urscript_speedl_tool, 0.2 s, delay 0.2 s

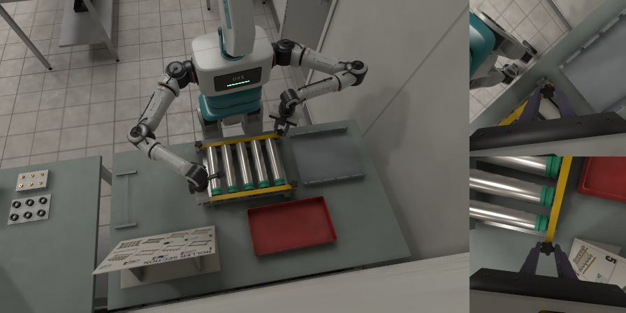R -140 1163 363, 0 100 0, 22 0 -97, 35. L 212 1162 693, 0 100 0, 92 0 -40, 36. Base. Camera 2127, -1 90 43, 100 1 0

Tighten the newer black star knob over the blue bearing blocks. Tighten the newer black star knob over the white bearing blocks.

speedl(in_tool([-0.001, 0.001, 0.000, 0.00, 0.00, 0.24]), a=5) # right
rq_move(161) # right
speedl(in_tool([-0.001, -0.002, 0.001, 0.00, 0.00, 0.24]), a=5) # left
rq_move(162) # left
set_base([0.000, 0.000, 0.00])
